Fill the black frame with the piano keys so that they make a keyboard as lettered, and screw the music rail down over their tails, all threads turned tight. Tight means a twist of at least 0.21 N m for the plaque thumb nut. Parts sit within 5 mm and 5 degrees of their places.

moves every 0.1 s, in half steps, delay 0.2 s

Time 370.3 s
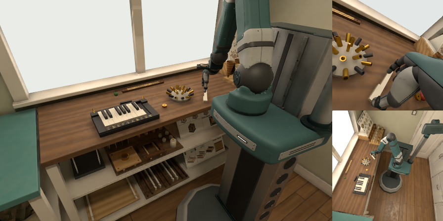C531 R554624503491600497501503600046t515505624i515588625m506544574e565489444

hold
R500500500500500500500
hold
R501504498
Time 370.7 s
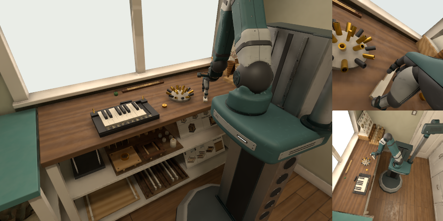C531 R555629504492600498501502600046t515505624i515588625m506544574e565493449

R501518498500494496500
R501532498501488491500
R501538498
R501534498t500505500i500495500
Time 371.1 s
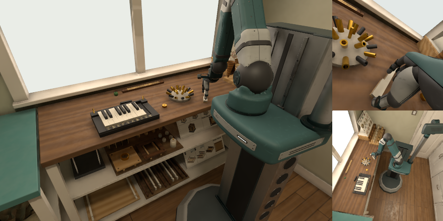C531 R555633503496600498496502600046t515505624i515588625m506544574e565495452

R503522499t500506500m500500499
R503508499t500504500m500499500
R503500499t500505500i500496500m500500499
Rt500501500i500499500m500500501
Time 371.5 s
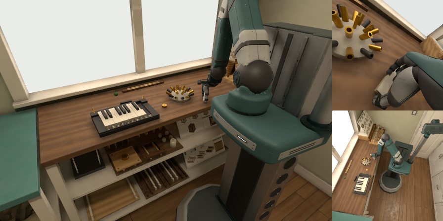C531 R556638503496600498496502600039t515510624i515584625m506544574e565499456

hold
Rt500504500i500495500
hold
hold
Rt500500501i500499500m500500499
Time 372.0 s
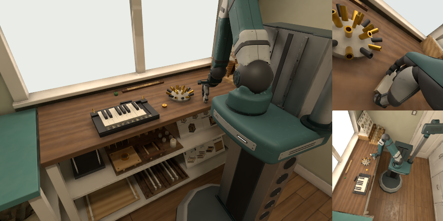C531 R556638503496600498496501600033t515513624i515580625m506544575e565499456

Rt500504500i500495500
Rt501509499i501491499m500500497
Rt501512498i501488498m500500497
Rm500500497
R500496500498498499500t501513498i501488498m500500497
R501480498m500500497
R498458499m500500497
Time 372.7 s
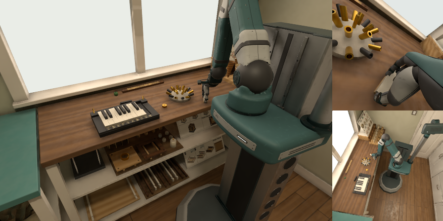C531 R556638503497600498496502600031t515515624i516577625m506544571e565499456

R492434497502498501500m500500497
R481418493500494500500
R460420482501486498500m500500497
R438432475501480498500
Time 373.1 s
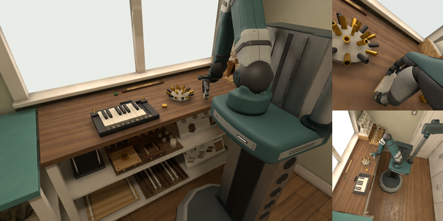C531 R555627503497600498494502600030t515515624i516577625m506544567e565489444

R422448470499476497500m500500497
R413462466499472497500
R405476464499470497500
R401484462501468498500m500501499
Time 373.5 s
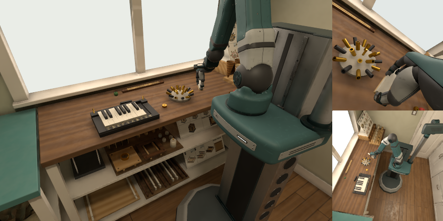C531 R542613497499600498478501598030t515515624i516577625m506544564e562482429

R401490462501470498500
R406496462500472500500
R420498469500476500500
R438500475500482500500
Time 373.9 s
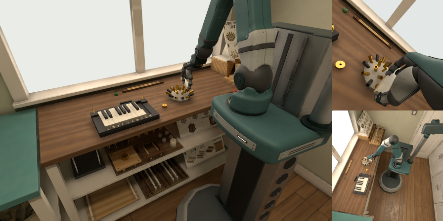C531 R522610489501600499456501590031t515515624i516577625m506545563e556481425

R463502484500490500500
R484502492
hold
hold
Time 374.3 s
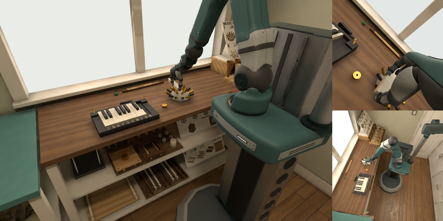C531 R512610485502600499447502585031t515515624i516577625m506545563e554481424

R498500499500500500500
hold
B501500505
B503500519
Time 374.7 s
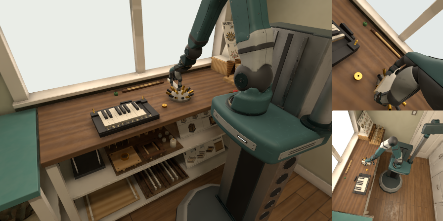C531 R512610485502600499447502584031t515515624i516577625m506545563e554481424

B506500537
R498500499 B507500546
B506500543
B504500527
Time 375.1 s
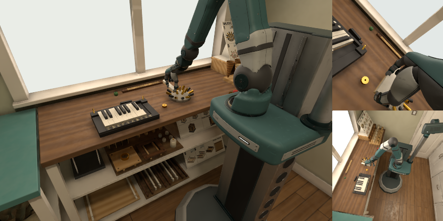C531 R503610477502600499439502579031t515515624i516577625m506545563e550481421

B506500509
R502498501 B517500499
B532500500
B544500505
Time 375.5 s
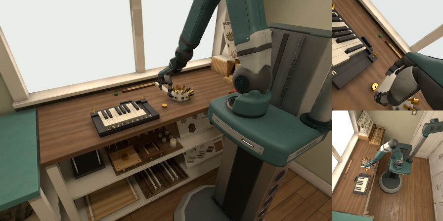C531 R498610473501600499436501577031t515515624i516577625m506545563e546481417

B549501506
B546501506
B536501504
R502500501 B520501503
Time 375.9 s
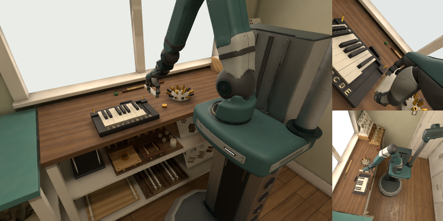C531 R479610462502600499436502577031t515515624i516577625m506545563e529481407

hold
hold
hold
hold
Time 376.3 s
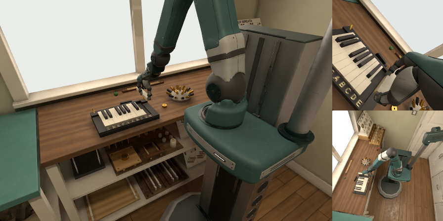C531 R475610459502600499435502576031t515515624i516577625m506545563e524481404

hold
hold
hold
hold
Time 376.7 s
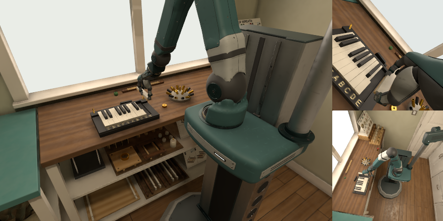C531 R475610459502600499436502576031t515515624i516577625m506545563e525481405

R497528498 B500500500
R495554497499502502500
R496562500
R498552499
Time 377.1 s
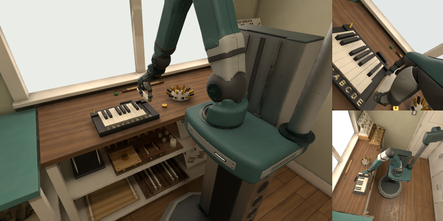C531 R474616459501600499436502577031t515515624i516577625m506545563e521484409

R499530497
R499510497
hold
hold
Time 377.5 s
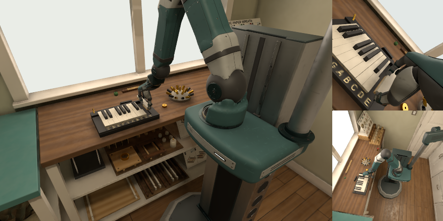C531 R474623459501600499436502577031t515515624i516577625m506545563e516488415

R502510501504496498500
R503520499505492496500
R503526499503492495500
R502526501
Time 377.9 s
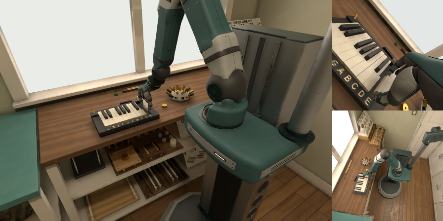C531 R474625459502600500434501575031t515515624i516577625m506545563e514489416

R498520503500500500500
R495510504499504502500
R494504501497506505500
R496502500498508506500
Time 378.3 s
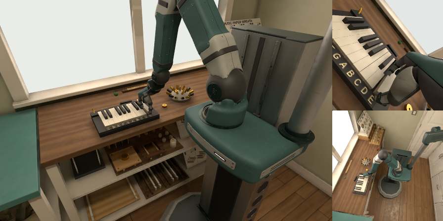C531 R474630459503600500433502574031t515515624i516577625m506545563e512492419

R496508500500506504500
R498516499
R502514501
R505506503
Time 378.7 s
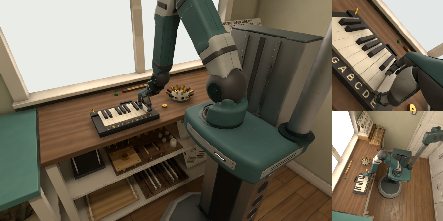C531 R473631459500600499436500577031t515515624i516577625m506545563e510494421

R506502502
Rt499509499i500491499
Rt499503500i500497500
Rt499499500i500501500
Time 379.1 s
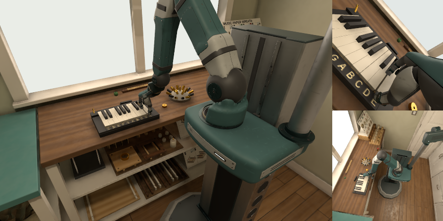C531 R474632459500600499436500577031t516515624i516577625m506545563e510494422

Rt500496500i501503500
Rt500495500i500505500
Rt500494500i500505500m500499505
Rt499494500m500498507
Rm500498508
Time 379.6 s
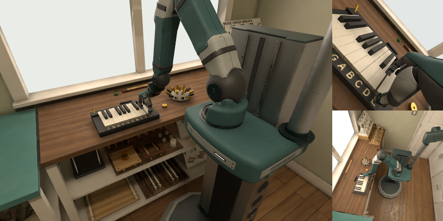C531 R474632459500600499436500577036t516512624i516582625m506545563e510494422

Rt499496500m500500506
Rm500501504
R500498500m500501503
R500482500
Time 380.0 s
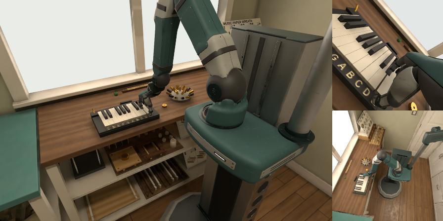C531 R474632459500600499436501577040t515508624i516584625m506543572e510494422

R498462503500500500500t500501500
R478458519498504503500t500502500
R455464538496510507500t500507500i499494500
R435480554494514510500t500513500i499488500
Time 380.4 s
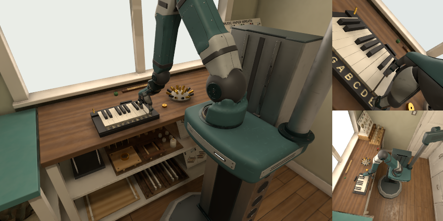C531 R473627460500600499437500577042t515507624i516584625m506544574e513491418

R426494562493516512500t500512500i500488500
R423500563494516513500t500510500i500488500
R423500563494516513500t500509500i500495500
R426500562494516513500t500508500i500495500
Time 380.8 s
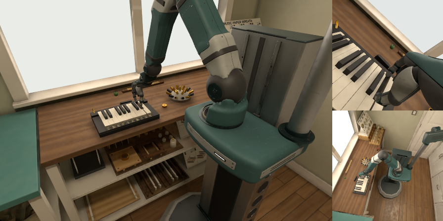C531 R459623472492600494445500584025t515518624i515573625m506544574e509495421

R431502558494516513500i500497500
R450518542496512510500t500499500i500501500
R472530522498506506500t500489501i500510501
R487522509t500483500i500516500
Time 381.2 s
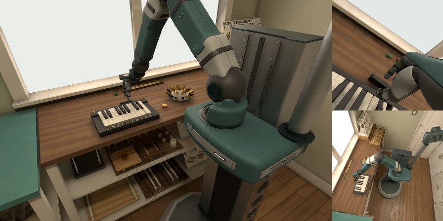C531 R443624484482598490455501589014t515527624i515568625m506544574e503503427

Ri500514500
hold
hold
hold
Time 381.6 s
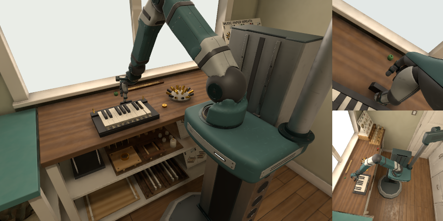C531 R440628486480598490456500590037t515511624i515583626m506544574e501506429

Rt500509500i500495500
Rt500514500i500489500
Ri500489500
Rt500510500i500488500
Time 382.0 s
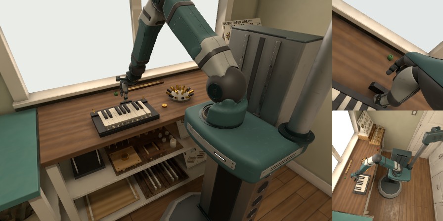C531 R440628486480598491456500590030t515516624i515580626m506544574e501506429

Rt500499500i500497500
Rt501503499i501493498m500500499
Rt500503500i500495500m499500500
Rt500503500m500500501
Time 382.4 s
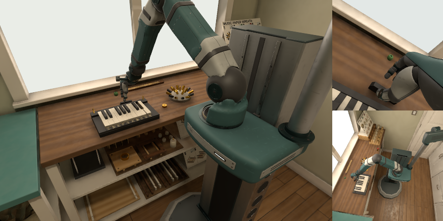C531 R440628486480598491456500590019t515523624i515570625m506544574e501506429

Rt500503501m500500501
Rt500502500i500497499
R500504500t501507499i501493498m500500498
R500520500499502502500t500501500i499500500m500500499
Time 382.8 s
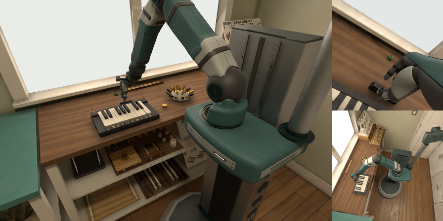C531 R440628486480598491456500590012t515527625i515565626m506543575e501506429

R500538500m500500501
R500540500i499504501m500500501
R501532498
R500516500
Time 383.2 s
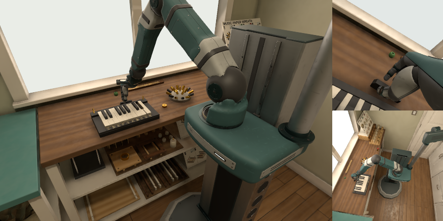C531 R440634486480597490457500590011t515528624i515565626m506543574e499510431

hold
hold
Rt499505500i500494500
hold
Rt500505500i501494500
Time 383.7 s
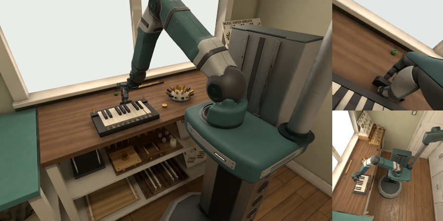C531 R440636486480597490457500590010t516529624i515566626m506543574e498511432

Rt500505500i501494500
Rt501502499i501496499
Rt501506498i501493497m500500498
Rt501510497i501490496m500500497
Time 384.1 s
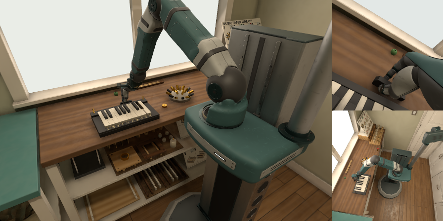C531 R440636486480597490457500590002t515534625i516559626m506543574e498511432

Rt501510497m500500497
R500498500m500500497
R500488500m500500497
R501476498m500500497
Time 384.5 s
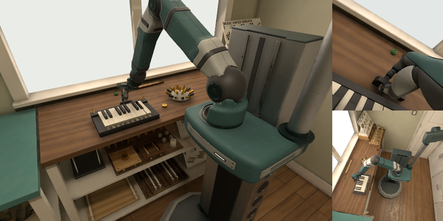C531 R440636486480597490457500590001t515535624i516558625m506544572e498511432

R501470498m500500497
R500470500
R500482500m500500497
hold
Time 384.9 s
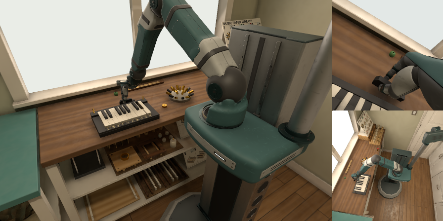C531 R440631486479597491457500590001t515535624i516558625m506544568e500507430

hold
R504466500500496496500m500500497
R511436497501488487500
R520440494502476478500
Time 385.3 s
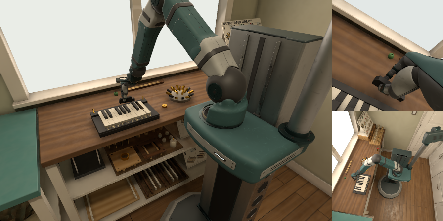C531 R441629486480598490457500590001t515535624i516558625m507544566e501505428

R527460495502468471500
R528480496501464468500
R532492494500462467500
R532498494499460468500m500501499
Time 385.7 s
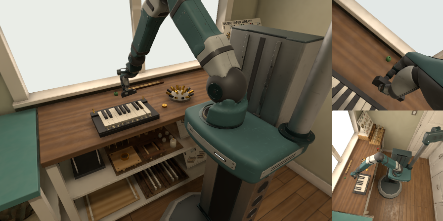C531 R446618485499600490441508581001t515535624i516558625m507544563e506499424

R532500494498460470500
R532502494496458472500
R532500494495458473500
R533500492494458475500
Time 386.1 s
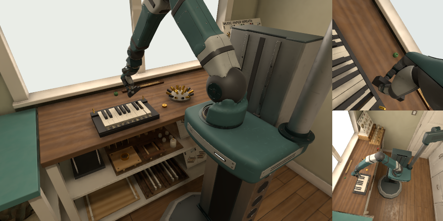C531 R454618484525597493423524560001t515535624i516558625m507545563e507499425

R533500492494456475500
R533502492492456476500
R535502494491456478500
R535502494489456479500
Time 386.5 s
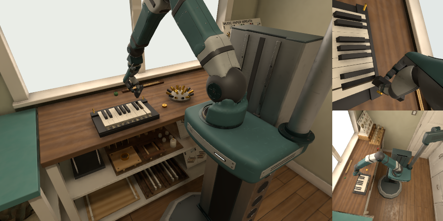C531 R462617482544590502414541531001t515535624i516558625m507545562e507499426

R536502492488456481500
R538500493487456483500
R538500493486456484500
R538500493484456485500
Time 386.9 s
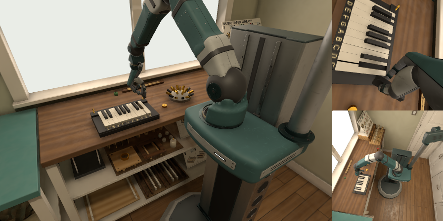C531 R470618481555583512417555498001t515535624i516558625m507545562e507500427

R538502493482456487500
R538500493481456488500
R539500491480456490500
R539500491479456492500
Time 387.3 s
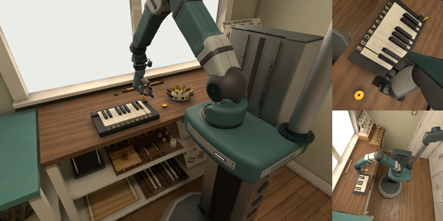C531 R479618480558579521429561464001t515535624i516558625m507545562e508501429

R539500491477456495500
R540498492474456496500
R542498493473458497500
R539500494474460500500
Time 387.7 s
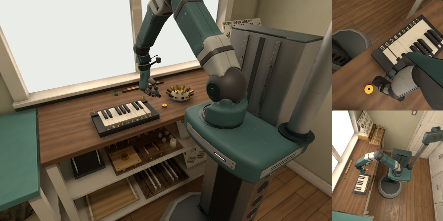C531 R487618479553580527450556434001t515535624i516558625m507545562e510502431

R539500494473460502500
R540498492469460504500
R542498493468462506500
R541498495469464509500
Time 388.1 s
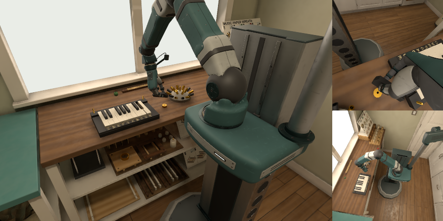C531 R497618477544586526474539412001t515535624i516558625m507545562e512504435

R541500495468464513500
R541504495467466515500
R538512496467470515500
R527534498476480511500
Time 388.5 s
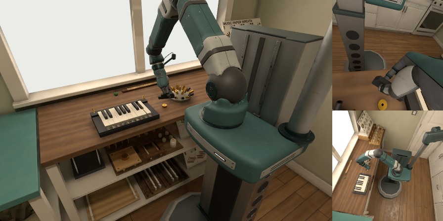C531 R506618476530594514499515401001t515535624i516558625m507545562e516506439

R513550499489490507500
R502536497
R499512497
hold
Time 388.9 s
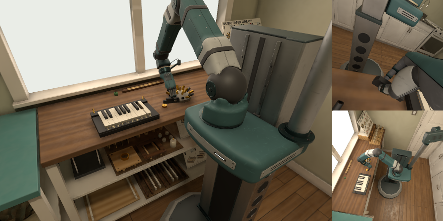C531 R511626475522597503511501401001t515535624i516558625m507545562e517512444

hold
hold
hold
R496522502499500497500
R492546505
